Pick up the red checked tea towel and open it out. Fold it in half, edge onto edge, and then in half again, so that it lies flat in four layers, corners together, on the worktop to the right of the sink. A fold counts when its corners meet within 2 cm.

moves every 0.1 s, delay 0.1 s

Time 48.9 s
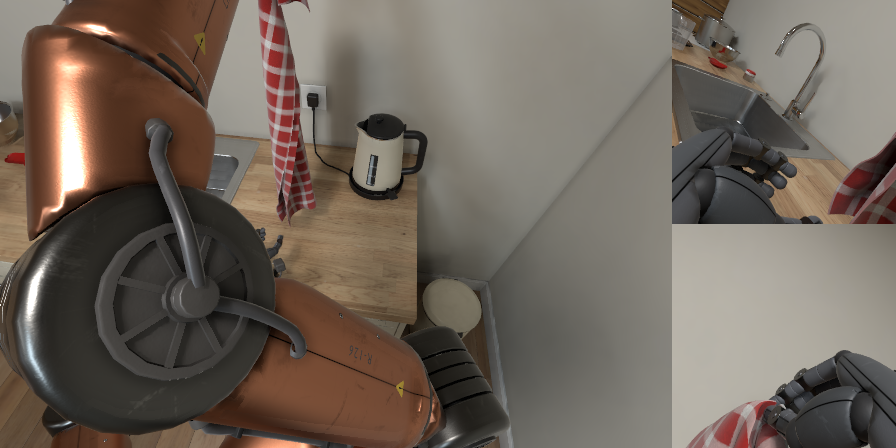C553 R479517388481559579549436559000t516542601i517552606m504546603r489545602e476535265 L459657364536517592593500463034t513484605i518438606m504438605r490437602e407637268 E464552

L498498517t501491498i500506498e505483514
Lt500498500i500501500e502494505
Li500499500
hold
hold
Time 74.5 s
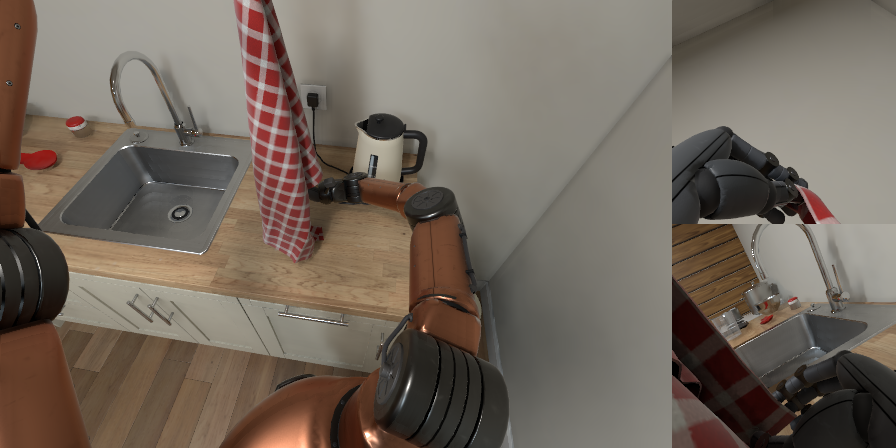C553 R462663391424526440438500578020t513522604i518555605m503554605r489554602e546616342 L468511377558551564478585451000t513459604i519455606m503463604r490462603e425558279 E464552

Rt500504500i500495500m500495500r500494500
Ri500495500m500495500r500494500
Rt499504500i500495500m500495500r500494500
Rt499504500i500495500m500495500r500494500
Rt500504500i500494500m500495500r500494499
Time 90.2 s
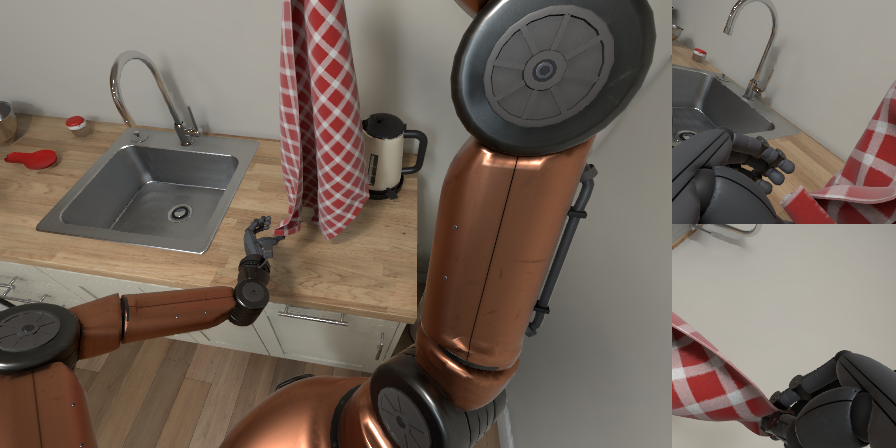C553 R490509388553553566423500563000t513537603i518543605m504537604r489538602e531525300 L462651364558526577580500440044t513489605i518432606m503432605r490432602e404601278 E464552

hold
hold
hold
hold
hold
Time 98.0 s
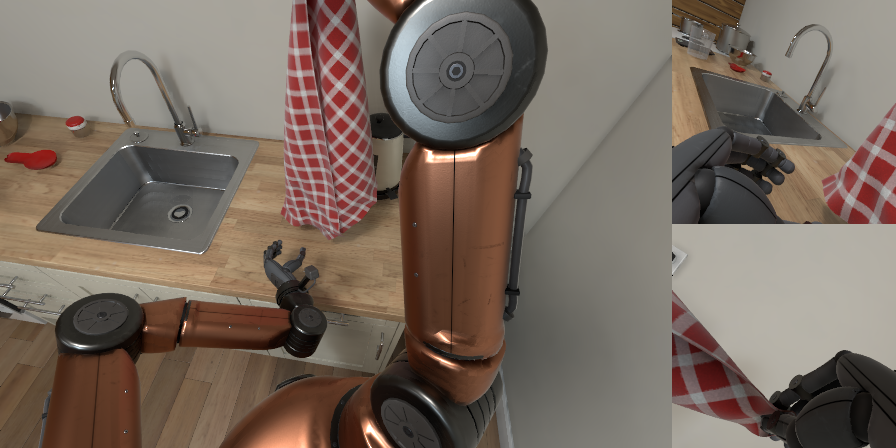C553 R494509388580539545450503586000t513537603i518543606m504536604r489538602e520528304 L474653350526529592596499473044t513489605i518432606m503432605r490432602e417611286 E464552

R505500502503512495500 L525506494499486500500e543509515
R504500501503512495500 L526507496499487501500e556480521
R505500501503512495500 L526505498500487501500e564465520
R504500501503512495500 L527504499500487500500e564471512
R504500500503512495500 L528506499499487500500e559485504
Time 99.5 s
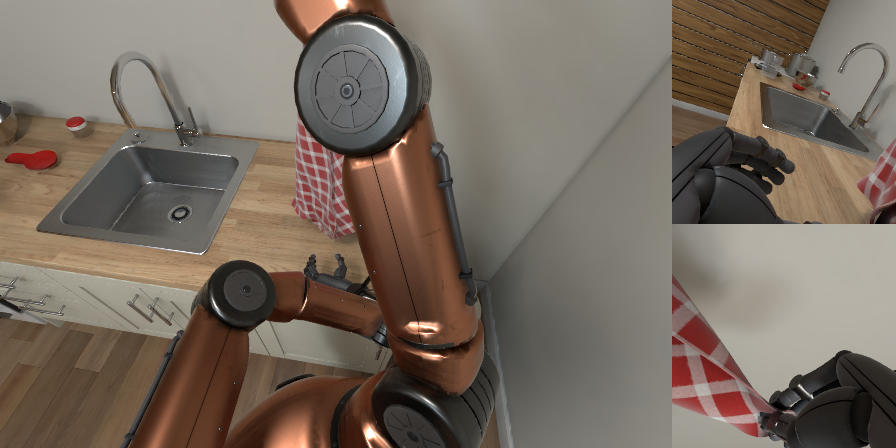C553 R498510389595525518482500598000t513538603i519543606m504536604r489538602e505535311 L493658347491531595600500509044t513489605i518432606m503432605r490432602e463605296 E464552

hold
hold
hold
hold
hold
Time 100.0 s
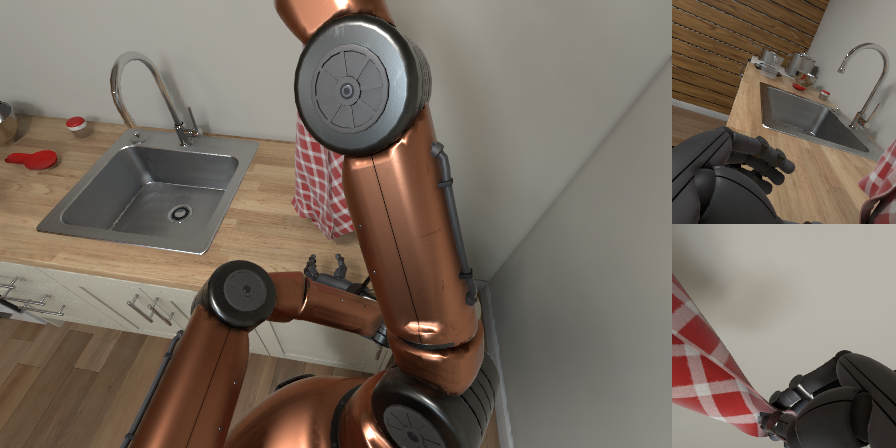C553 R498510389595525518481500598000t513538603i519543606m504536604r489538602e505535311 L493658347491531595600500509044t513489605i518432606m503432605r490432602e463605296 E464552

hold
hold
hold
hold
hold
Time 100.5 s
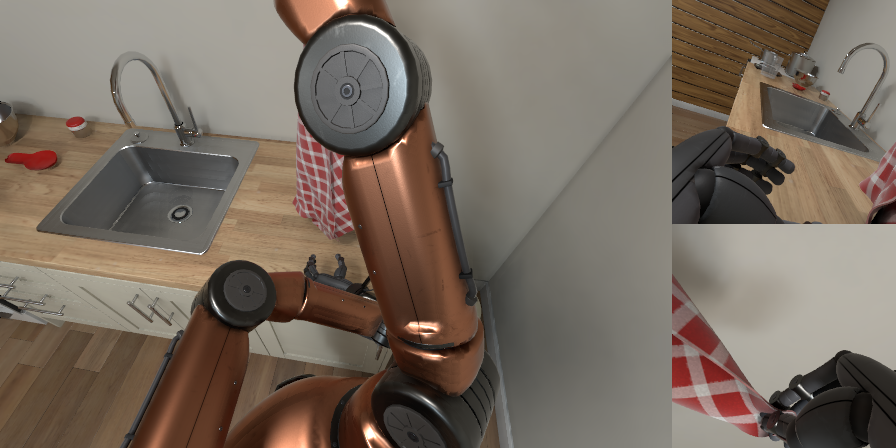C553 R498510389595525518481500598000t513538603i519543606m504536604r489538602e505535311 L493658347491531595600500509044t513489605i518432606m503432605r490432602e463605296 E464552

hold
hold
hold
hold
hold
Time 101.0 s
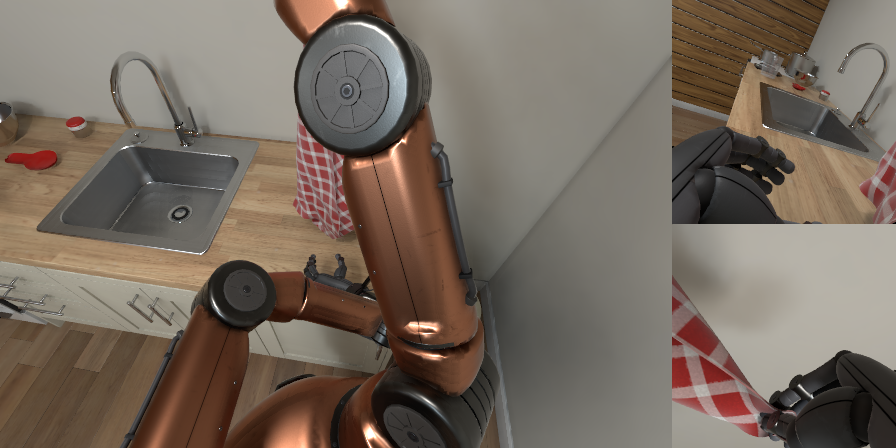C553 R498510389595525518481500598000t513538603i519543606m504536604r489538602e505535311 L493658347491531595600500509044t513489605i518432606m503432605r490432602e463605296 E464552

hold
hold
hold
hold
hold
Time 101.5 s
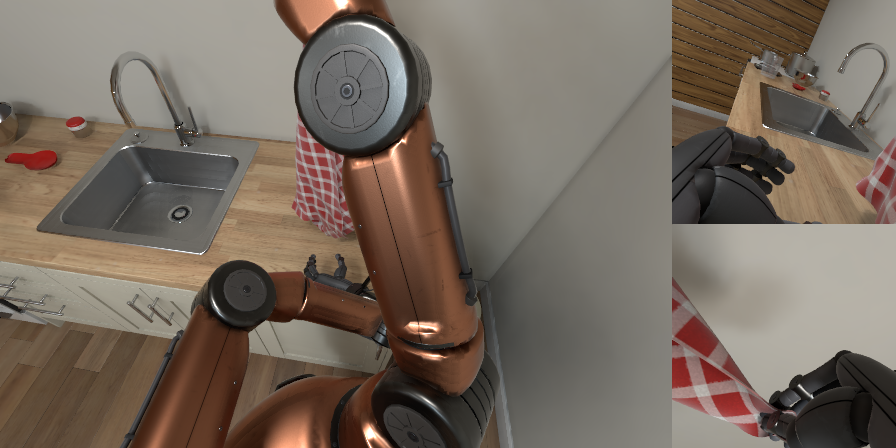C553 R498510389595525518481500598000t513538603i519543606m504536604r489538602e505535311 L493658347491531595600500509044t513489605i518432606m503432605r490432602e463605296 E464552

hold
hold
hold
hold
hold
hold
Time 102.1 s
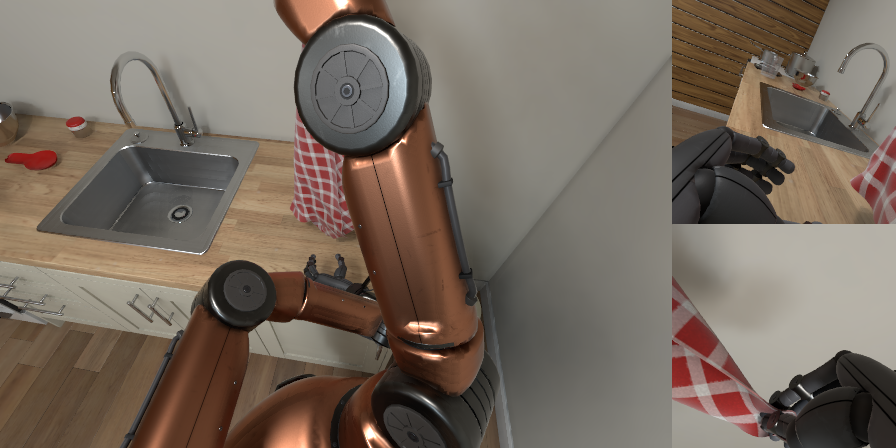C553 R498510389595525518481500598000t513538603i519543606m504536604r489538602e505535311 L493658347491531595600500509044t513489605i518432606m503432605r490432602e463605296 E464552

hold
hold
hold
hold
hold
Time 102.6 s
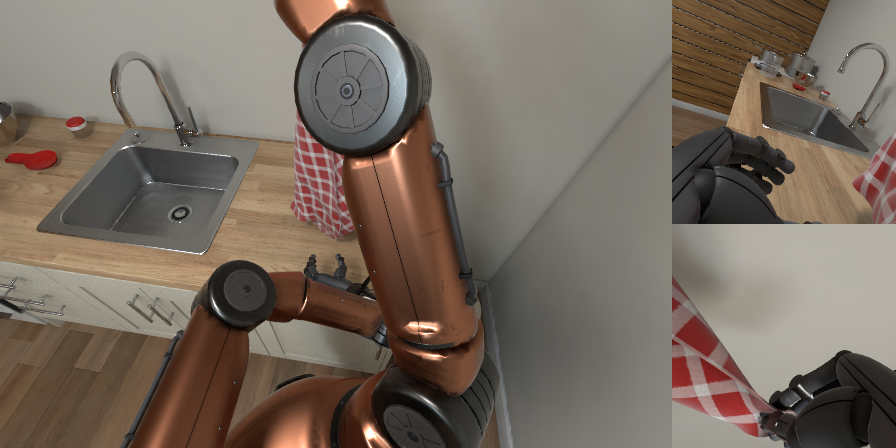C553 R498510389595525518481500598000t513538603i519543606m504536604r489538602e505535311 L493658347491531595600500509044t513489605i518432606m503432605r490432602e463605296 E464552

hold
hold
hold
hold
hold
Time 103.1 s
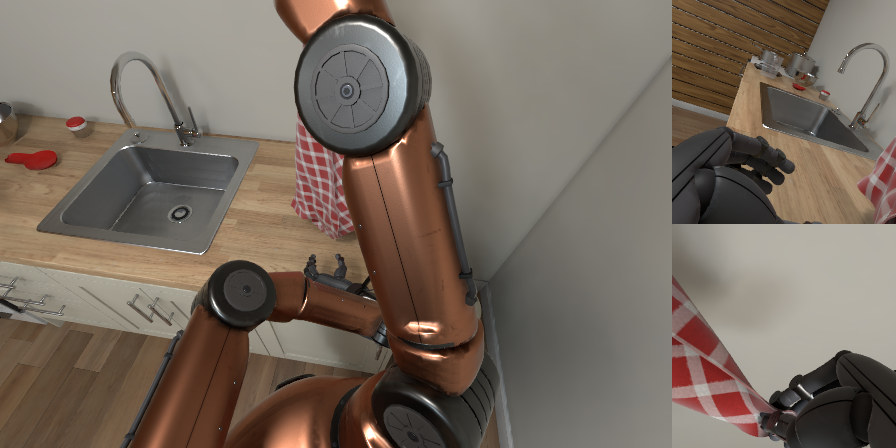C553 R498510389595525518481500598000t513538603i519543606m504536604r489538602e505535311 L493658347491531595600500509044t513489605i518432606m503432605r490432602e463605296 E464552

hold
hold
hold
hold
hold
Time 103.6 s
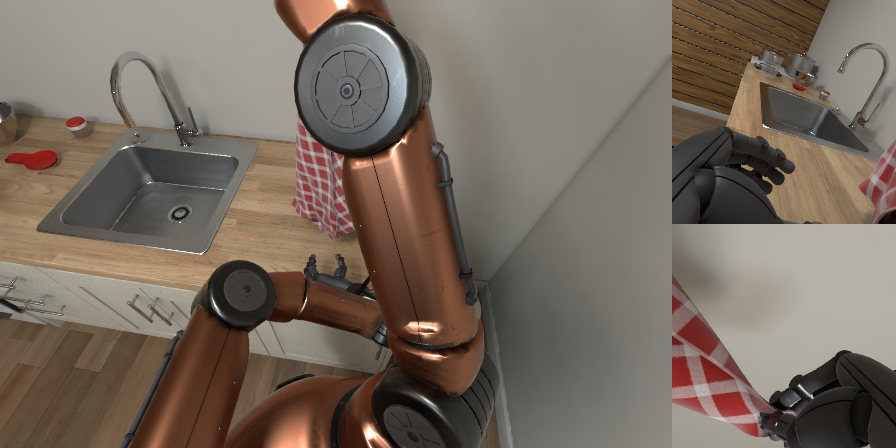C553 R498510389595525518481500598000t513538603i519543606m504536604r489538602e505535311 L493658347491531595600500509044t513489605i518432606m503432605r490432602e463605296 E464552

hold
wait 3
L506498503498495495500t500499500i500501500m500501500r500504500e509498500
Re499501500 L511495506497490491500t500489499i500506500m500503500e517493499
L513494507497488490500t500496500i500504500m500504500e520492498
L513494507497489489500t501486498i500509499m500505499e517490497
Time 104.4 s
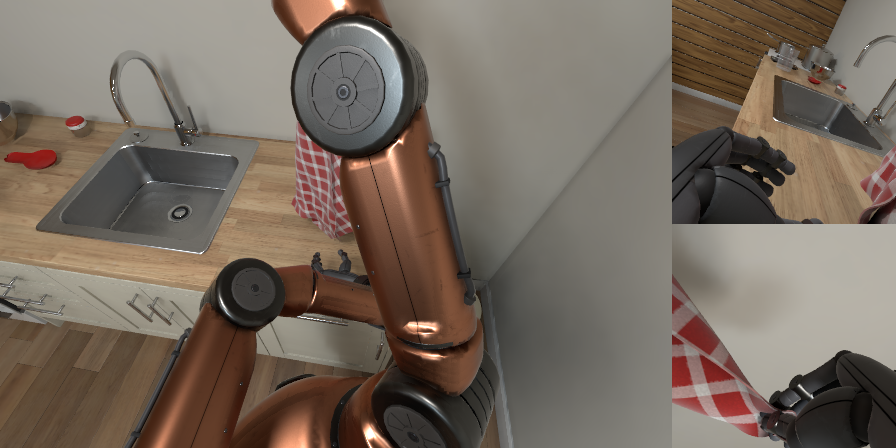C553 R498509388595525518481500598000t513538603i519543606m504536604r489538602e505535310 L496657348485535593598492519037t513484604i518436606m503434605r490435602e466603296 E464552

Re502499500 L511495507497489489500t500502500i500500499m500502500e517492497
L510494508497489490500i500499500e518492497
L511495508497489490500e518494496
L511493508497489490500e518494495
L507496505498494494500e511497497
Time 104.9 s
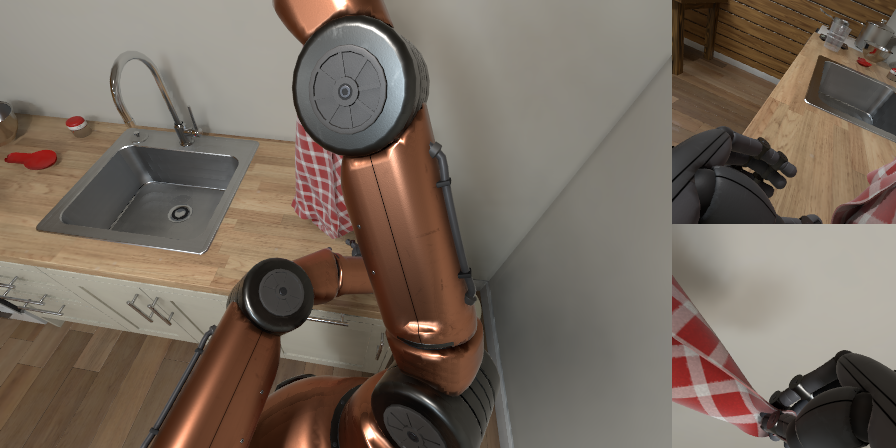C553 R498509389595525518481500598000t513538603i519543606m504536604r489538602e505535311 L502655352473544586588475541035t513484604i518437605m503437605r490436602e476599294 E464552

hold
L500499499500500500500
L499499499
hold
hold
hold
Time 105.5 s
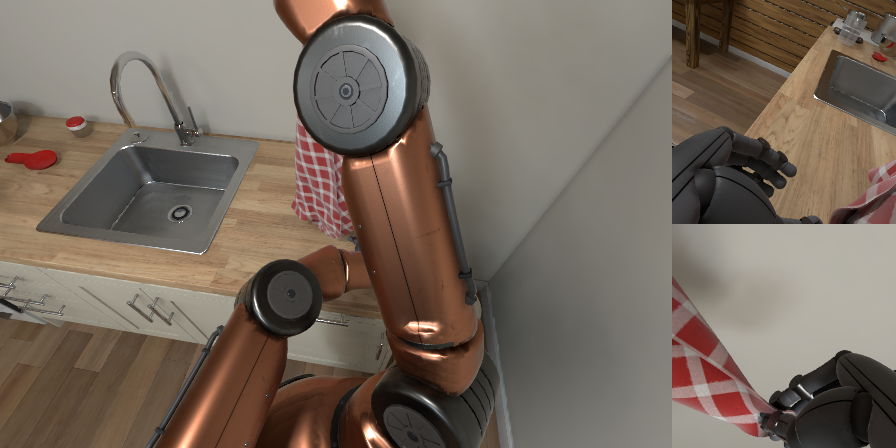C553 R498510389595525518481500598000t513538603i519543606m504536604r489538602e505535311 L503654353472546584585472544035t513485604i518437605m503437605r490436602e479598293 E464552

L498503505e505500499
L497506511e508499497
L497507513e511500496
L497507512e509503497
L497507512e505507497
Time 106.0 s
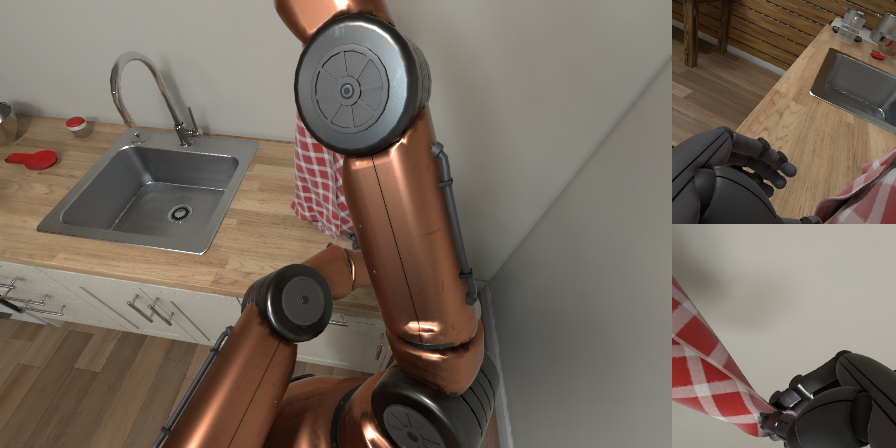C553 R498510389595525518481500598000t513538603i519543606m504536604r489538602e505535311 L502657357471546584585472544035t513485604i518437605m503437605r490436602e482598292 E464552

L496508512e505511498
L497507513e507513497
L498506513e507513496
L499504507e505507497
hold
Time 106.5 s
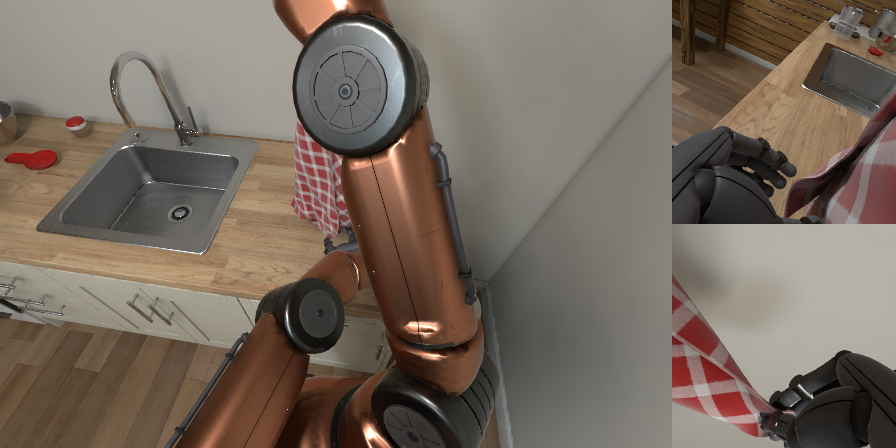C553 R498509389595525518481500598000t513538603i519543606m504536604r489538602e505535311 L500661365472546584585472544035t513485604i518437605m503437605r490436602e486604290 E464552

hold
hold
L500499500
hold
hold
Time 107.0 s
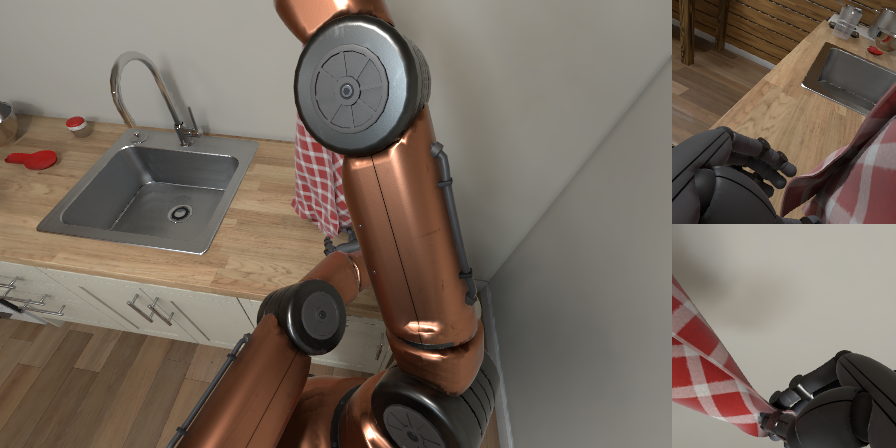C553 R498510389595525518481500598000t513538603i519543606m504536604r489538602e505535311 L500661365472546584585472544035t513485604i518437605m503437605r490436602e487605290 E464552

hold
hold
hold
hold
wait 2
L499500502t500497500i500504500m500503500r500504500
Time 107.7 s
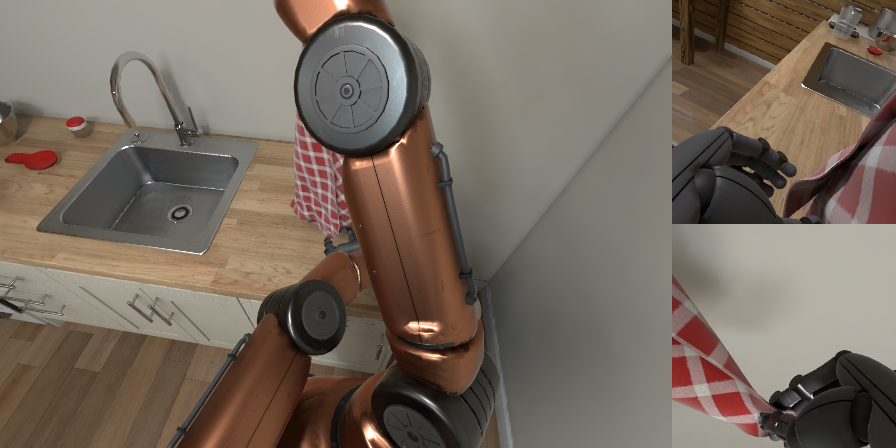C553 R498510389595525518481500598000t513538603i519543606m504536604r489538602e505535311 L500661365472546584585472544035t513485604i518437605m503437605r490436602e487605290 E464552

L498500504t500495500i500505500m500505500r500505500
L499500503i500505500m500505500r500505500
Lt500496500i500505500m500505500r500505500
Lt500496500i500505500m500505500r500505500
Li500505500m500505500r500505500
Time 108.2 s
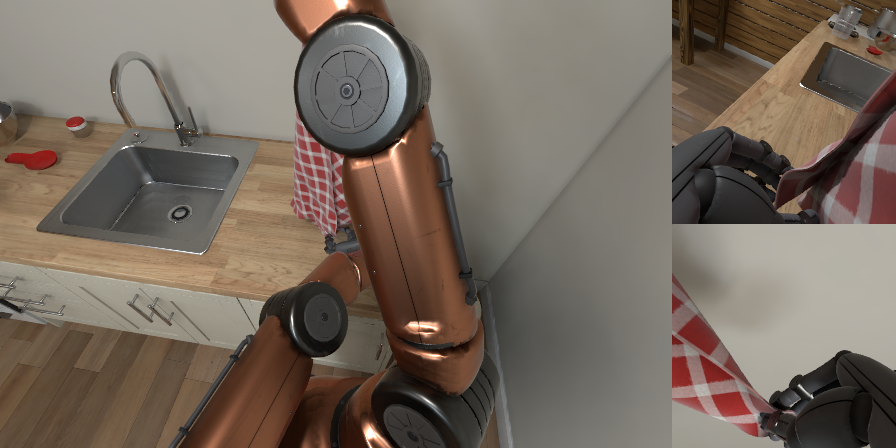C553 R498510389595525518481500598000t513538603i519543606m504536604r489538602e505535311 L500661366472546584585472544024t513480604i518443605m503443605r490442602e487606289 E464552

Lt500496500i500506500m500505500r500505500
Lt500496500i500506500m500505500r500505500
Lt500496500i500506500m500505500r500505500
Lt500496500i500506500m500505500r500505500
Lt500496500i500506500m500505500r500505500
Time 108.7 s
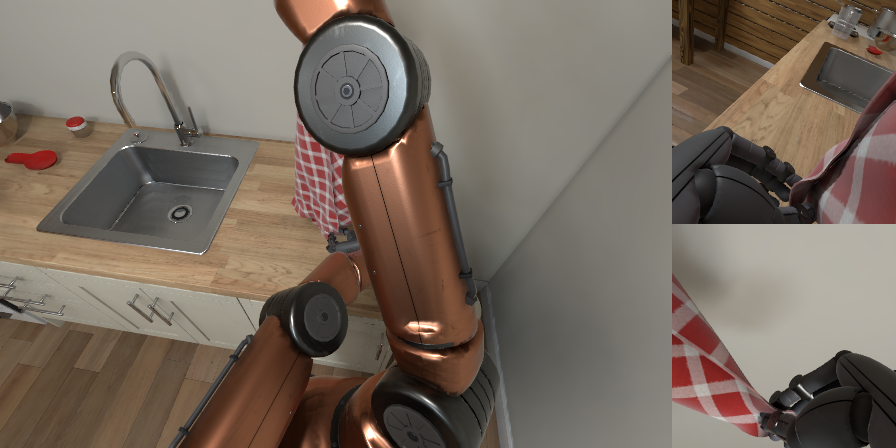C553 R498510389595525518481500598000t513538603i519543606m504536604r489538602e505535311 L500661366472546584585472544010t513474604i518452606m503451605r490450602e487606290 E464552

Lt500496500i500506499m500505500r500505500
Lt500496500i500507499m500505500r500505500
Lt499495500m500505500r500505500
Lt499495500i500504499m500506500r500505500
Lt500494500r500505500
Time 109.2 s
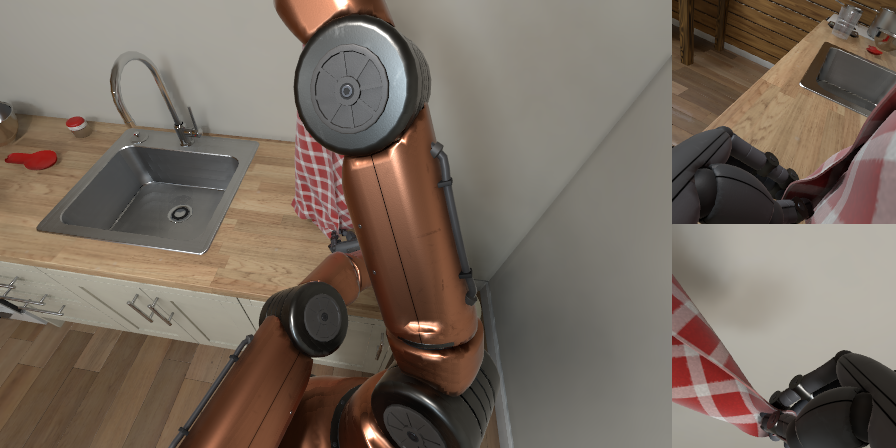C553 R498510389595525518481500598000t513538603i519543606m504536604r489538602e505535311 L500661366472546584585472544001t513471605i518458605m503457606r490457602e487606290 E464552

Lt500492499m500504499
Lt501487496i499507498m501505498
Lt503471487i497516493m501510495
Lt506459476i496524487m502514492
Lt507458472i495526485m501514491
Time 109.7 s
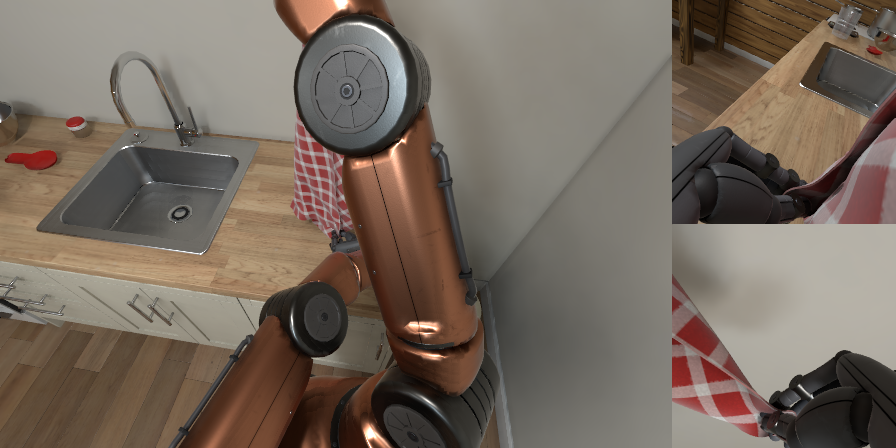C553 R498510389595525518481500598000t513538603i519543606m504536604r489538602e505535311 L500661366472546584585472544000t512468605i519458606m505461606r490462602e487606290 E464552

hold
Lt508460473
hold
hold
hold
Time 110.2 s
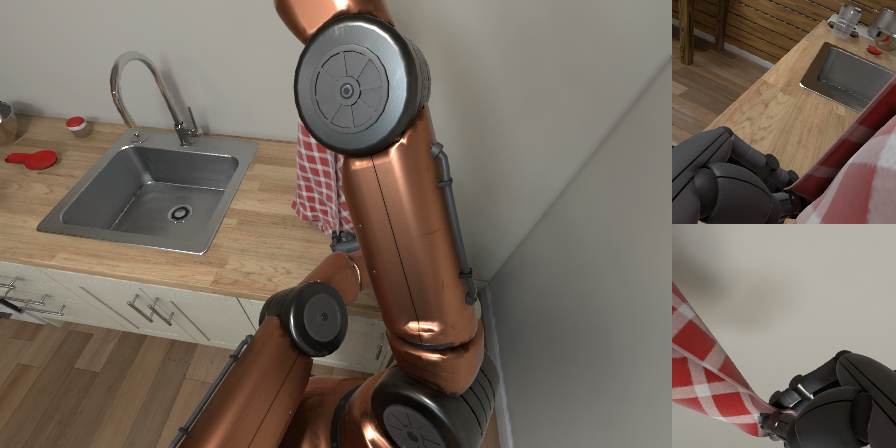C553 R498510389595525518481500598000t513538603i519543606m504536604r489538602e505535311 L500661366472546584585472544000t511465604i519459605m503462606r490462602e487606289 E464552

hold
hold
hold
hold
hold
